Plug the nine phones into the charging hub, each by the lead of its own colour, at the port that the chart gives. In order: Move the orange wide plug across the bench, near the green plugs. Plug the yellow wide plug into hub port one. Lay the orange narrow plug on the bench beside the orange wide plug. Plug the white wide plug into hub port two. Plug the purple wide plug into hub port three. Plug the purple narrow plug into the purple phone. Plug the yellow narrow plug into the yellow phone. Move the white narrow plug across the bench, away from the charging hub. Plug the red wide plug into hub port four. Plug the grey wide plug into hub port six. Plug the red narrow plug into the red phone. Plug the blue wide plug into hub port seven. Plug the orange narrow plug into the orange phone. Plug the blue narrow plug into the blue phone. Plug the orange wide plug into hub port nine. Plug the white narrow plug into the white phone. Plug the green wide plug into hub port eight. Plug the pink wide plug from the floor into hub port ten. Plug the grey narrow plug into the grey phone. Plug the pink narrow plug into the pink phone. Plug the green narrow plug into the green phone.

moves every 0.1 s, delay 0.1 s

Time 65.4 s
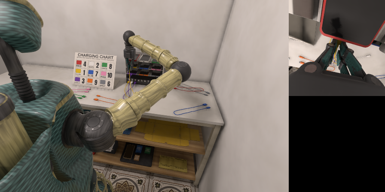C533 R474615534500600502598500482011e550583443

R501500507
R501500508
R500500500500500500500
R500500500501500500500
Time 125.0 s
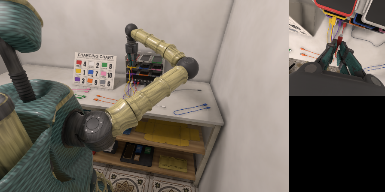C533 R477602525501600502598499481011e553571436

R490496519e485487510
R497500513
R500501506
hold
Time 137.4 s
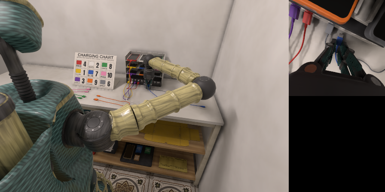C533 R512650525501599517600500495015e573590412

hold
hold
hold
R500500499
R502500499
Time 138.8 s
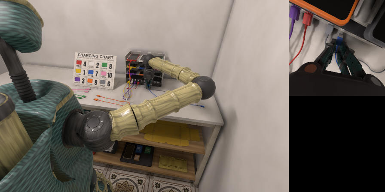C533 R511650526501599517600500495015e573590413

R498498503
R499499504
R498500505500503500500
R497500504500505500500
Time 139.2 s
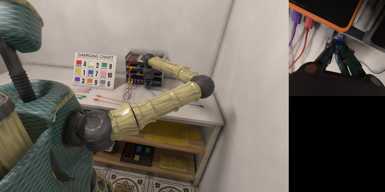C533 R511649527501599517600500493015e572589415

R497500504500506500500
R498500505500505500500
R499499506501503500500
R500500506501501500500
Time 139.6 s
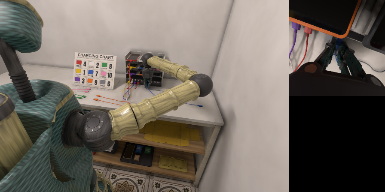C533 R510649529502599516599500486015e571589417

R500500507
R501500508
hold
R499500500501500500500
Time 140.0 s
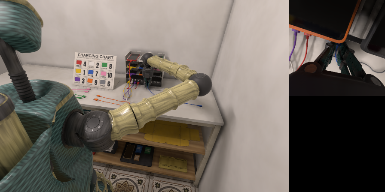C533 R510649530502599516599500486015e570589418

hold
hold
hold
hold
hold
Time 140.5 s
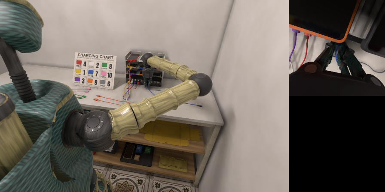C533 R510649530502599516599500485015e570589417

R499500501500499500515
R499500501500499500506
hold
R498501500
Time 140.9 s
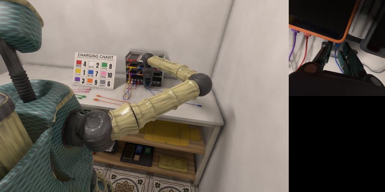C533 R510649530502599516599500486020e570589417

hold
hold
R499499500
R499495499
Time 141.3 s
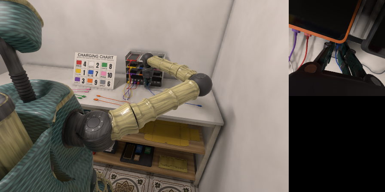C533 R510649530502599517599500486020e570589417

R499491497
R499486494
R499483490500500500527
R498481481500498500500
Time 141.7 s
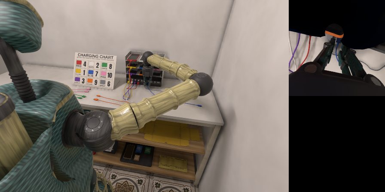C533 R510644527502599517599500486021e571587415

R496480471500496500500
R494479463499493500500
R493478458499490500500
R491478455498488500500e513501472
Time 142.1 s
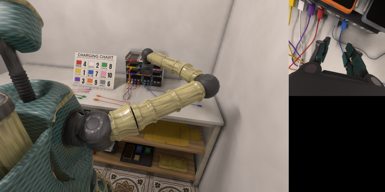C533 R507635513501599517600500496048e576585405

R487479453498486500500e511502475
R483480454498485500500
R477481455497484500500
R471483457497483499500
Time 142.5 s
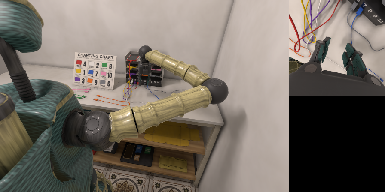C533 R499626493498599515598500518048e579585395

R465487462497483499500
R460490468497482500500
R455495473497481500500
R452499478497481500500e487490526
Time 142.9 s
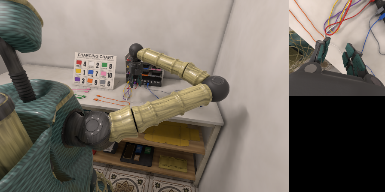C533 R482622479496599511590499543048e577580397

R449503484498482499500e484490533
R448507492498482499500e479489540
R447510499498481499500
R447512505498482500500
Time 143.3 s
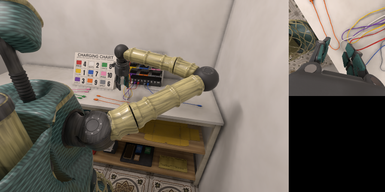C533 R460625475495600507575499566048e568575414

R449514509498483500500
R451517513499484500500
R453519516499486499500
R455520517499487499500e463505544
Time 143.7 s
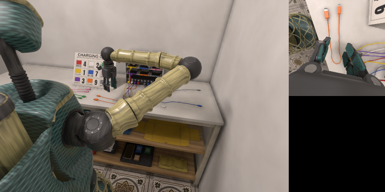C533 R439632481496600503557500582048e554572435

R458522518500488500500
R466524517500491500500
R474523514500493500500
R483521510501496501500
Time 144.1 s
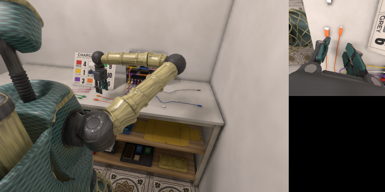C533 R425641488496600501545500589048e541576450

R492517505
R498509502
hold
hold
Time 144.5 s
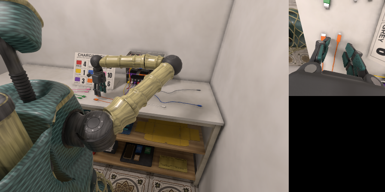C533 R423646490496600502544500590048e539578452

hold
R500503500500499500474
R501506500
R502510500
R501512500
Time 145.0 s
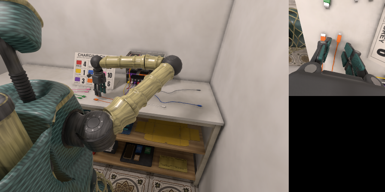C533 R423648490495600502543500590023e540579452

R500512500
R500510499
R500507499500499500500
R500505500
